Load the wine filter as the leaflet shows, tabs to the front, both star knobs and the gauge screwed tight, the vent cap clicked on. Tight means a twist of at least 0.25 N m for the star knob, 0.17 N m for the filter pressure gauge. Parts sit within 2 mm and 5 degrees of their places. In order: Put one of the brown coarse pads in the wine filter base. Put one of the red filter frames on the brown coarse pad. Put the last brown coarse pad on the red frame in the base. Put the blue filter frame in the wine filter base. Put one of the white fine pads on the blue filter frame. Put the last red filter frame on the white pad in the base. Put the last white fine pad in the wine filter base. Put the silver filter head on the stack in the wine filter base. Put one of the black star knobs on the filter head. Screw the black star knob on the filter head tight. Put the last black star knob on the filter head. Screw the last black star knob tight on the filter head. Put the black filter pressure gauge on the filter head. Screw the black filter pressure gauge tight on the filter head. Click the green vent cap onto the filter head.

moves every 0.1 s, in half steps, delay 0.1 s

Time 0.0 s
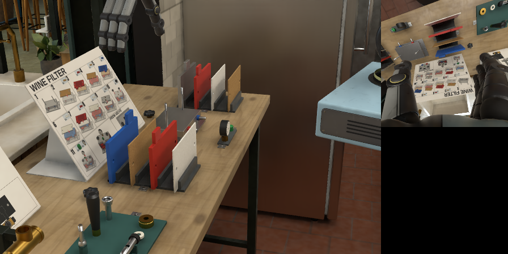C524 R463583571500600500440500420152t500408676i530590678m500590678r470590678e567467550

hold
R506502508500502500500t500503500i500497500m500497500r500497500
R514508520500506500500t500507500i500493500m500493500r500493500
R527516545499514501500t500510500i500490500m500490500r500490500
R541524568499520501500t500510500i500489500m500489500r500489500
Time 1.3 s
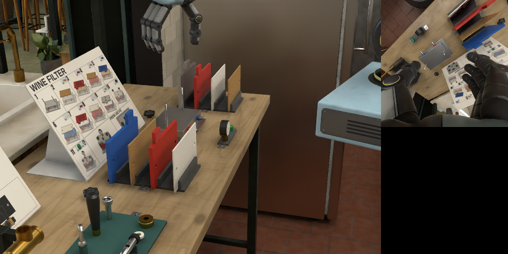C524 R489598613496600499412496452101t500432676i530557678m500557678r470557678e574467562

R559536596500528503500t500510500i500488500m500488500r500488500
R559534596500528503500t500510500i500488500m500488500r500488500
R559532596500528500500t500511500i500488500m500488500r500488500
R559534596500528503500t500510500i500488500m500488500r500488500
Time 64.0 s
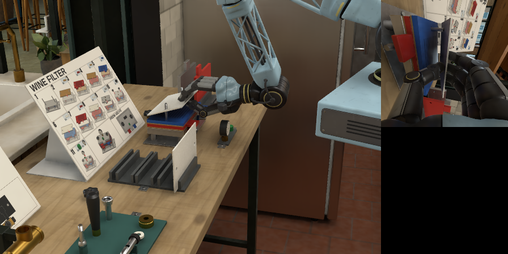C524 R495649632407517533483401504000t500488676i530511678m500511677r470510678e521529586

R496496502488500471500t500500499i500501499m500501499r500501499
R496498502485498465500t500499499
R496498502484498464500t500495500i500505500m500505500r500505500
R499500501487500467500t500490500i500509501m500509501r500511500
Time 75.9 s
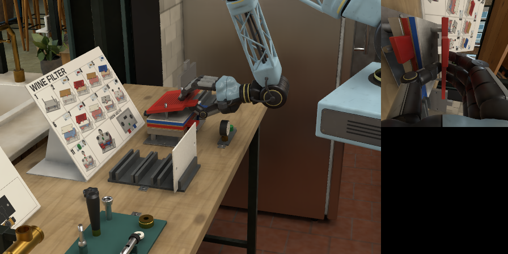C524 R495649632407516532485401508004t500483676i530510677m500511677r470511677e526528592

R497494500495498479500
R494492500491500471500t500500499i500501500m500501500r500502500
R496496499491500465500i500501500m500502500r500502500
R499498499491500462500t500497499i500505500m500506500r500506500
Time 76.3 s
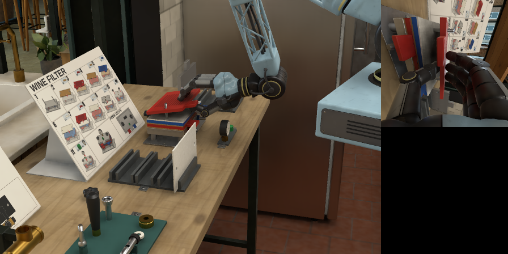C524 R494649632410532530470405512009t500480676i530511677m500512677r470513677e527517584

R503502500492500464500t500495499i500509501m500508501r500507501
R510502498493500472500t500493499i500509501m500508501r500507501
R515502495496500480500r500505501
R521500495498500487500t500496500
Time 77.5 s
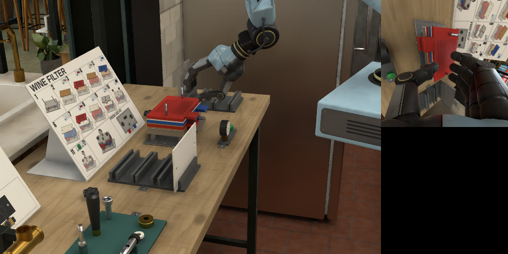C524 R502637624436574521429433523024t500474675i530522678m500522678r470522678e542483552

R492466431490500467500e565436432
R486476423490500469500e561448450
R485480433491500474500e552460463
R488484444493500478500e533474465
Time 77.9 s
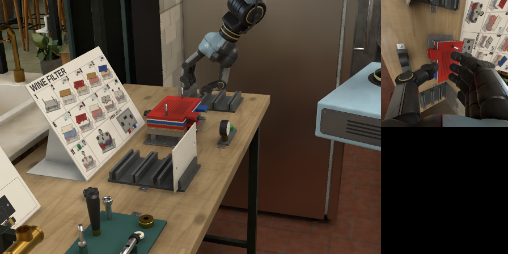C524 R501631611454587516417451528024t500475675i530522678m500522678r470522678e554472541

R487488448493500478500e512488457
R488488444492500479500e497496444
R490488443492500479500e491500438
R490488443492500479500e489502440
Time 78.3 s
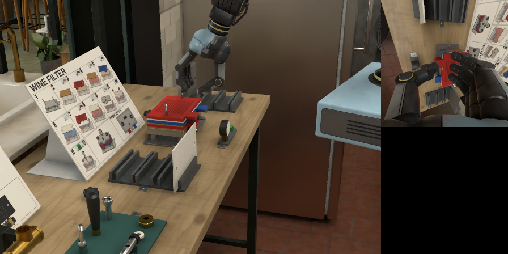C524 R499628600467594511411465530024t500475675i530522678m500522678r470522678e556470531

R490490443493500478500e491504444
R487492427493500478500e495504445
R483496407493500478500e500502449
R478502395495500482500e498502448
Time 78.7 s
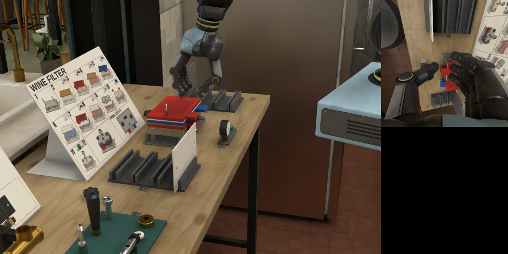C524 R498626586481598507407480531024t500475675i530522678m500522678r470522678e555470520

R477512391495500488500e495506442
R478522395497500492500
R482530403
R486544429497500497500
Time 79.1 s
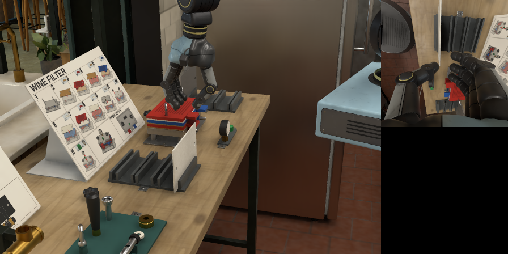C524 R493629564489599505406488532024t500475675i530522678m500522678r470522678e554472509

R492558455
R495564482
R500562494
R503554500
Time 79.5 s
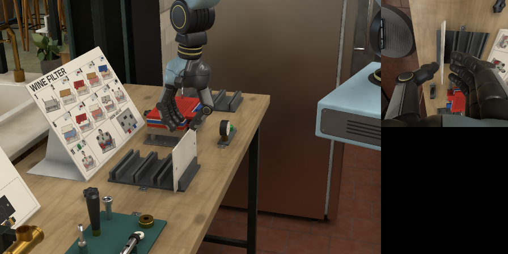C524 R491641556490599504406490532024t500475675i530522678m500522678r470522678e545478509

R501546501e467522516
R500534500e475518510
R500522500e484512509
R501512501e494504510
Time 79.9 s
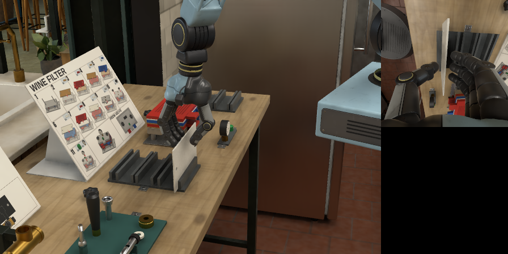C524 R491650556490599504406489532024t500475675i530522678m500522678r470522678e540482512

R501504501e498500506
Re500498503
hold
hold
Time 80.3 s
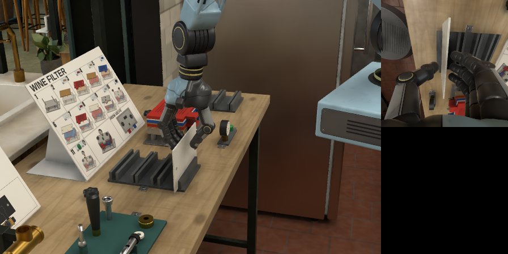C524 R492651556490599503406489532024t500475675i530522678m500522678r470522678e540482513

Rt500501501i500497500m500498501r500498500
Rt500504501i500495500m500496501r500495500
Ri500495500m500495500
Rt500505500i500495500m500494500r500495500
Rt500506500i500495500m500494500r500495500
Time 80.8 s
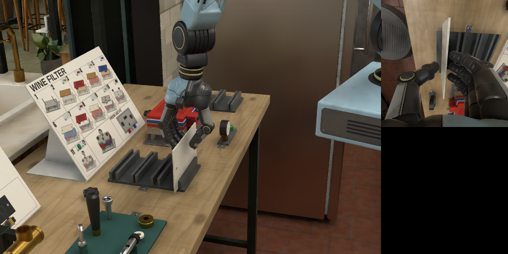C524 R492651556490599503406489532017t500478676i530518678m500519678r470518678e540482513

Rt500506500i500495500m500494500r500495500
Rt500505500i500494500m500494500r500495500
Rt500506500i500494500m500494500r500495500
Rt500506500i500494500m500494500r500495500
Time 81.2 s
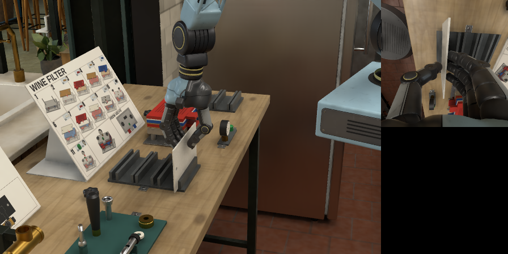C524 R492651556490599503406489532005t500484676i530512678m500512679r470512678e540482513

Rt500506500r500495500
R500498500t500507497i500496498m500495498r500497499
R500490500t500518491i500490495m500490495r500491496
R500478500t500528483i500485492m500484492r500486493
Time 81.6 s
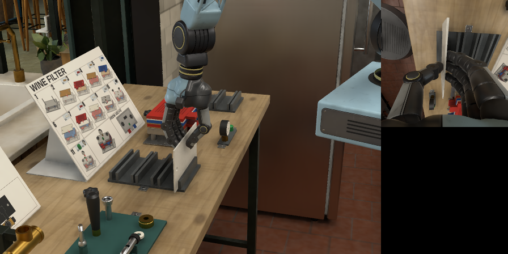C524 R492650556490599503406489532000t500487677i530509679m500509679r470510679e540481512

R500456500501498501500t500529482i500484492m500484491r500485492
R500436500t500529483i500483492m500482492r500484492
R499412501
R500398503r500484493
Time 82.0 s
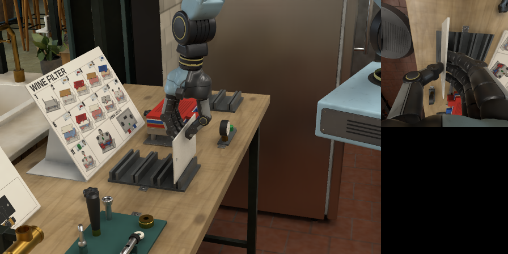C524 R492640556489599504406488531000t500488675i530508678m500508678r470509678e549475508

R499388510
R500388521501500501500e579460487
R501400535503502505500
R503422548506502514500
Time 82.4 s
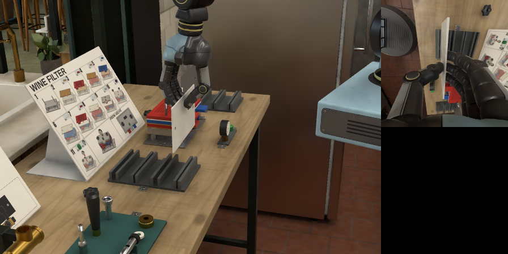C524 R492618559487599504406487531000t500488675i530508678m500508678r470509678e566466506

R503454559508500524500
R506480559509498529500
R506496548510500525500e535482542
R505502534507500519500e520490529
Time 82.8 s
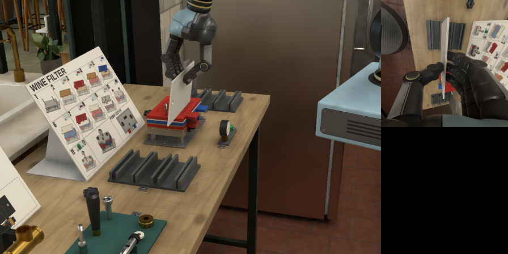C524 R492609570472595509409470530000t500488675i530508678m500508678r470509678e577460516

R503506524507500517500e513494528
R502506528507500517500e515492537
R504504528505500515500e517492542
R503502521503500511500e515494537
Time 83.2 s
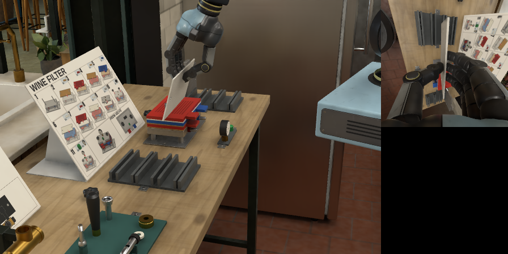C524 R492610576461591513414458528000t500488675i530508678m500508678r470509678e579459522

R502504513502500510500e513496533
R502502513503500508500e512498529
R502502513502500507500e510498528
R502502510502500507500e507498525
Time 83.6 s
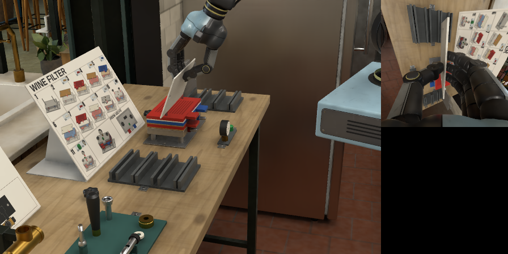C524 R492611579455588515417452527000t500488675i530508678m500508678r470509678e581458529

R502504510502500507500e505500521
R504504514502500507500e502500518
R502504513502500507500e499502510
R503504511502500507500e492502500
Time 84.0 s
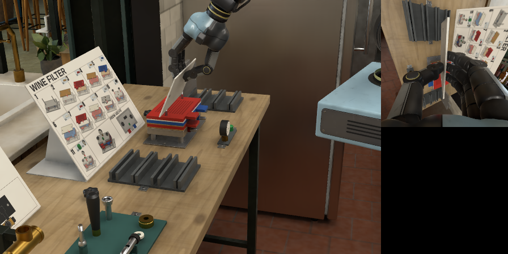C524 R493612582451585517419448527000t500488675i530508678m500508678r470509678e582459532

R502504510503500508500e490502494
R502504515503500511500e480506490
R502510528505500515500
R502514537507500519500
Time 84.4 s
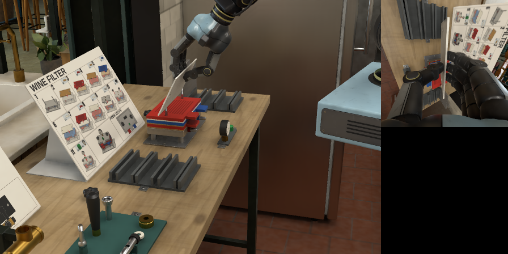C524 R493613585445582518423442526000t500488675i530508678m500508678r470509678e577460530

R502516542508500524500
R504518549510500528500
R505524555512500532500
R503528556512500532500
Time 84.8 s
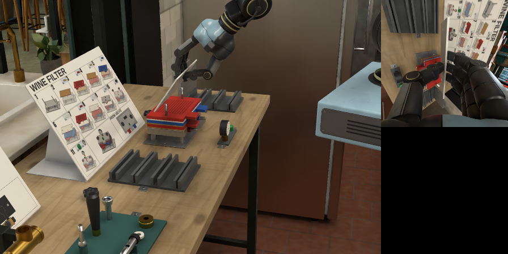C524 R493616594432570523434429522000t500488675i530508678m500508678r470509678e561467530

R505530555512500532500
R506530553509500532500
R506532551509500532500
R503534551510500531500
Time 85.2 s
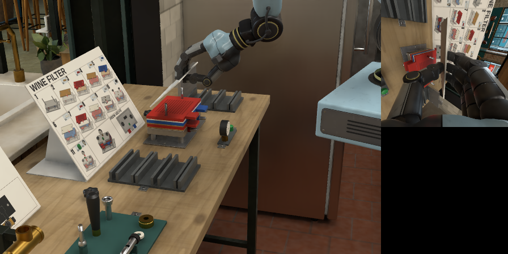C524 R494621605419552527450415516000t500488675i530508678m500508678r470509678e539482540

R503534548510500531500
R504536549507500531500
R504538549507500531500
R503540551509498532500
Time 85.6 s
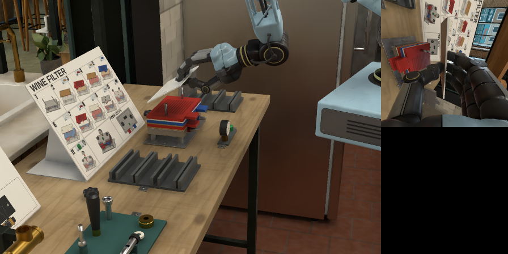C524 R494627616411533531468406510000t500488675i530508678m500508678r470509678e523503556

R502542552510498533500
R502546555510500533500
R501548549507500531500e491610610
R502546542506498527500e504596600
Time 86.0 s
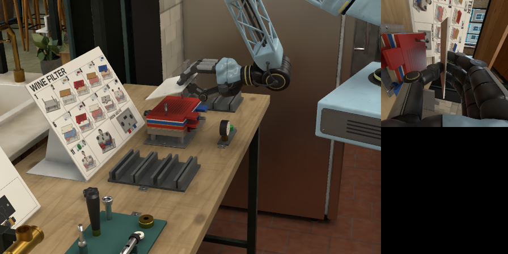C524 R495635627406511532489401502000t500488675i530508678m500508678r470509678e517527576

R503536530504498520500
R502526513t500528484i500484493m500481491r500483492
R499512501502500504500
hold
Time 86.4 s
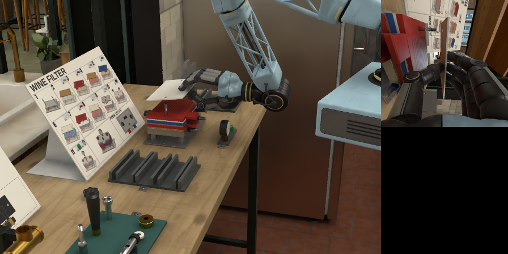C524 R495641632405500531500400499000t500488675i530508678m500508678r470509678e517538585

hold
hold
hold
hold
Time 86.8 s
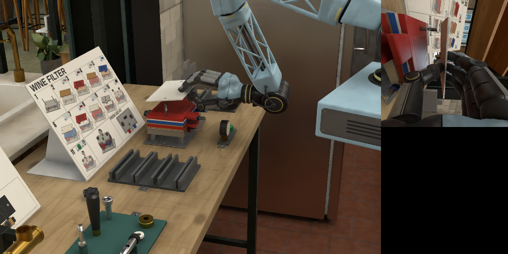C524 R495641632405499532500400499000t500488675i530508678m500508678r470509678e517538585

hold
hold
hold
R499500499
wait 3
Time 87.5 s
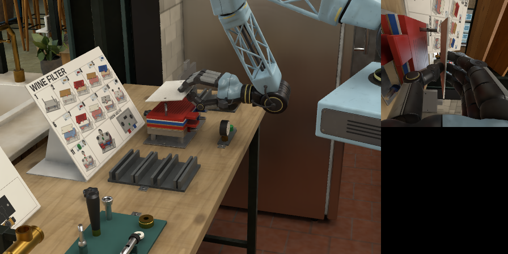C524 R495641631405499532500400499000t500488675i530508678m500508678r470509678e517538585

R501504501
R501508501497500500500
R501514501497502500500
R501516501497502500500
R503518500
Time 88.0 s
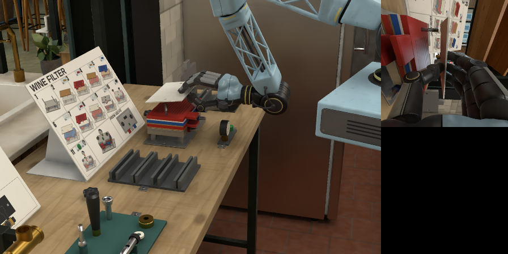C524 R495643632405500532501400500000t500488675i530508678m500508678r470509678e517540586

R501516501499500499500
R500512500498500496500
R500508500498500493500
R500504500
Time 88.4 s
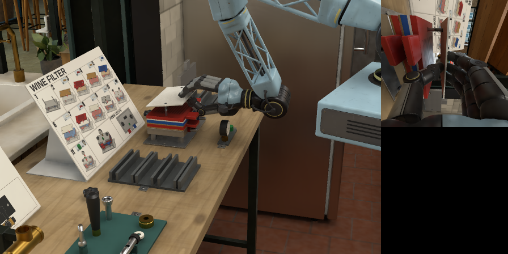C524 R495646632405502532499400501000t500488675i530508678m500508678r470509678e516541586

hold
hold
hold
R500500500499500499500t500514494i500491497m500490496r500491497
R500500500498500496500t500501500i500499500m500499500r500499500
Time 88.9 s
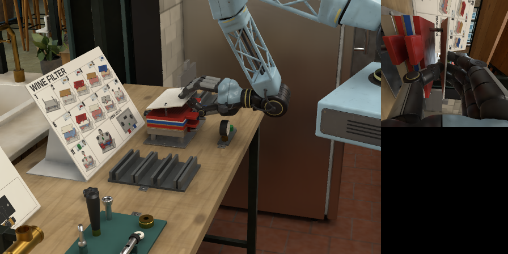C524 R495647632405503532497400502000t500488675i530508678m500508678r470509678e516540586

R500498500497500489500t500499500i500501500m500501500r500501500
R499494499493500481500
R497492500490500469500t500500499i500501499m500501499r500501499
R496490502489500464500t500499499
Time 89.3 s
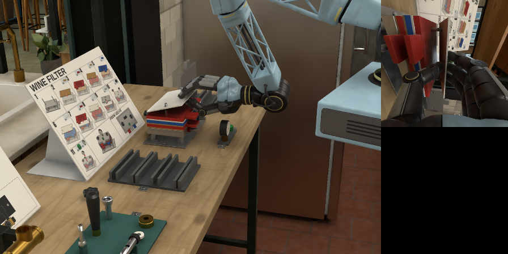C524 R495647632406514532488401505001t500486676i530510679m500510679r470511678e517532580

R494490500486500461500t500495499i500505499m500505499r500505499
R494492500486500461500t500490500i500510500m500510500r500509500
R496492502488500462500t500487500i500512500m500512500r500511500
R497494500491500468500t500487500i500512500m500512500r500512500
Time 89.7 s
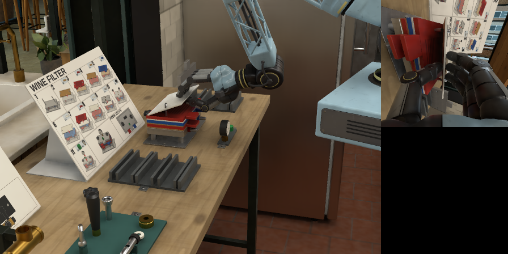C524 R494646632413540529463408513013t500480675i530516678m500516678r470516678e520515568

R504492498493500475500t500488500i500512500m500512500r500512500
R511492497495500482500t500489500i500512500m500512500r500512500
R517490496497500489500t500488500i500512500m500512500r500512500
R518488495497500492500t500488500i500512500m500512500r500512500
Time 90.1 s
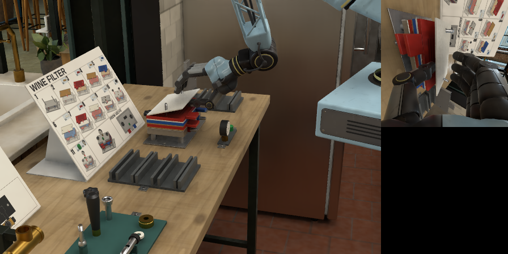C524 R495645632420554527449416517041t500467675i530530678m500531678r470530678e523507562

R520480496495500488500
R518468498493500481500
R516452503490500472500
R512444513488500465500t500500501
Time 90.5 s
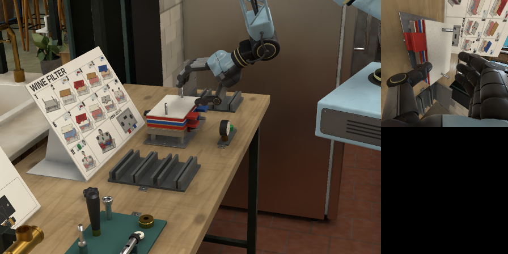C524 R499640631426563525441422520060t500457675i530540678m500540678r470540678e530496557

R505448534489500464500
R497460551490500467500t500501500e543456485
R491472567491500468500e513488498
R486478579490500469500e492510509
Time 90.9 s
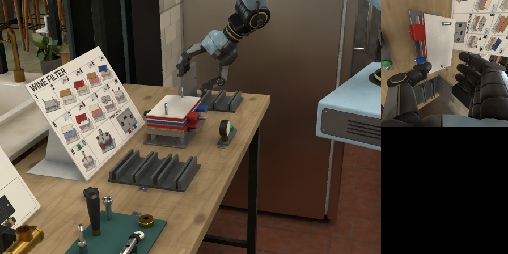C524 R500631638443580519425439526060t500457676i530540678m500541678r470540678e539486553

R485484586491500471500e473530519
R483486594490502469500e457550524
R482488602490502467500e441568528
R481486606490500467500e436586539
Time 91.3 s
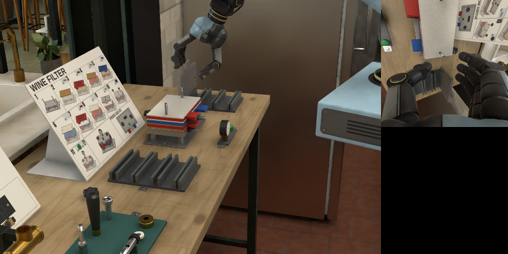C524 R497628656461591513414459530060t500458676i530540678m500541678r470540678e531495558

R481488609490500467500e439598553
R487494611490500469500e453600568
R492500614492500476500e471596584
R498508616495500485500
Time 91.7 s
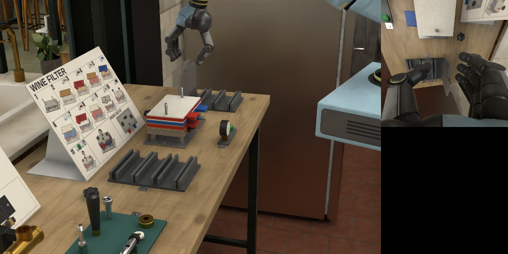C524 R495626677483598505407482532060t500458676i530540678m500541678r470540678e521515571

R501516616498500493500
R503524607500500497500
R503534593e516570584
R503546569501500501500
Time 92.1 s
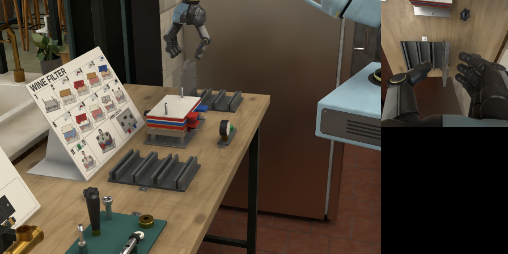C524 R495630700490599503406490532060t500458676i530540678m500541678r470540678e524531591

R501562538501500501500
R499566516
R497562503
R497552500
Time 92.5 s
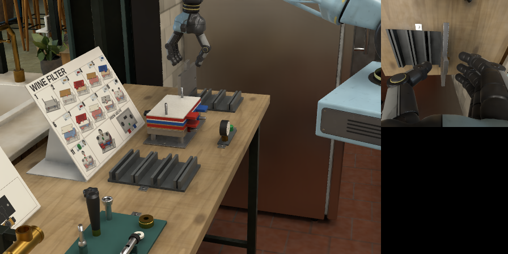C524 R495642707490599503406490532060t500458676i530540678m500541678r470540678e524540598

R500546497e492524500
R501536499
R499526499
R500514500
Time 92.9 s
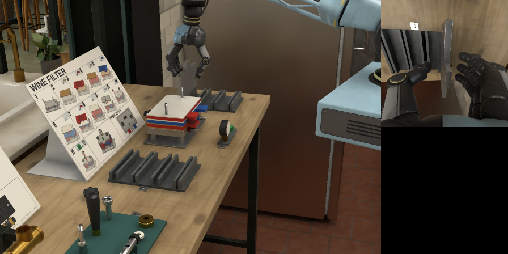C524 R495650707490599503406489532060t500458676i530540678m500541678r470540678e523544598

hold
hold
hold
R500500500
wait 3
R497498500
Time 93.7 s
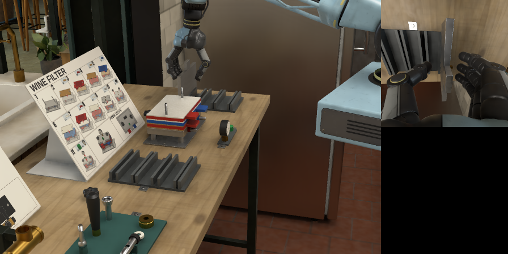C524 R495652707489599503406489532060t500458676i530540678m500541678r470540678e523544598

R497498500501498499500
R499498501
hold
hold
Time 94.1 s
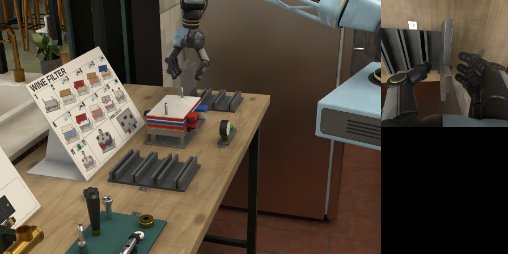C524 R495651708490599504406489531060t500458676i530540678m500541678r470540678e523544598

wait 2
Rt500503500i500497500m500496500r500497500
Rt500505500i500495500m500495500r500496500
Rm500495500r500496500
Rt500505500i500495500m500495500r500496500
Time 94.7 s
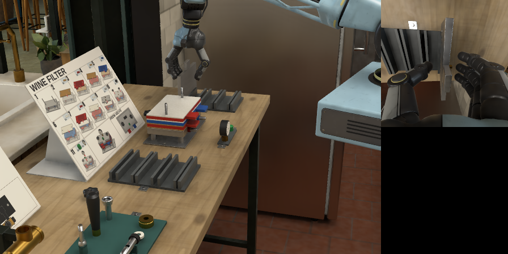C524 R495651708490599504406489531052t500461676i530537678m500537678r470537678e523544598

Rt500505500i500495500m500495500r500496500
Rt500505500m500495500r500496500
Rt500505500i500495500m500495500r500496500
Rt500505500i500496500m500495500r500496500
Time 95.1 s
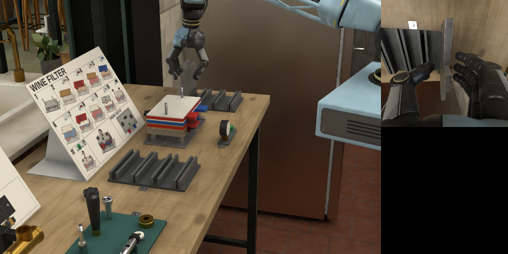C524 R495651708490599504406489531042t500466676i530532678m500531678r470533678e523544598

Rt500505500i500496500m500495500r500496500
Rt500505500i500496500m500495500r500496500
Rt500504500i500496500m500495500r500496500
Rt500504500i500496500m500500499r500496500
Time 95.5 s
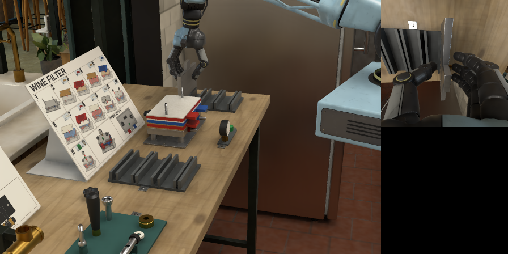C524 R494651708490599504406489531032t500471676i530527678m500526678r470528678e523544598

Rt500504500i500496500r500496500
Rt500504500i500496500r500496500
Rt500504500i500496500m500501500r500496500
Rt500504500i500496500m500501500r500496500
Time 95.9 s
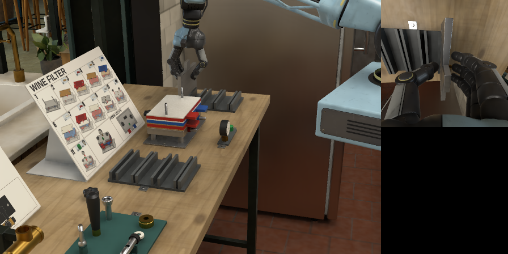C524 R495651708490599504406489531029t500475676i530523678m500528678r470524678e523544598

Rt500504500i500496500r500496500
Rt500504500i500496500r500496500
Rt500504500i500496500r500496500
Rt500504500i500496500r500496500
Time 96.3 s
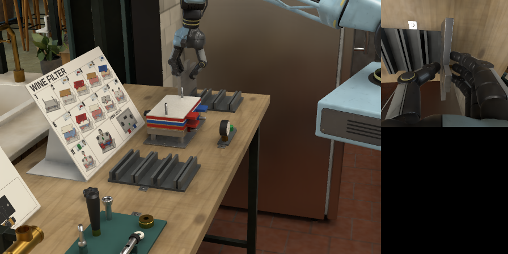C524 R495651708490599504406489531026t500480675i530518678m500529678r470519678e523544598

Rt500504500i500496500r500496500
Rt500504500i500496500r500496500
Rt500499500i500496500r500496500
Ri500501500r500496500
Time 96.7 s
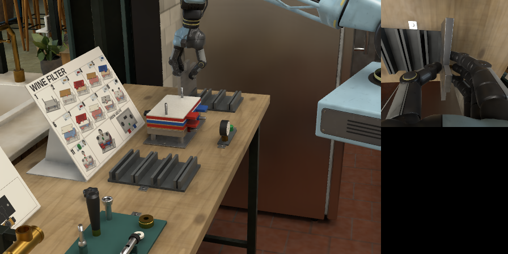C524 R495651708490599504406489531024t500481676i530515678m500529678r470515678e523544598

Ri500501500r500499500
Rt500512496i500495498m500495499r500497499
Rt500523490i500488495m500489497r500490496
Rt500531484i500483493m500484495r500485493
Rt500528485r500484493
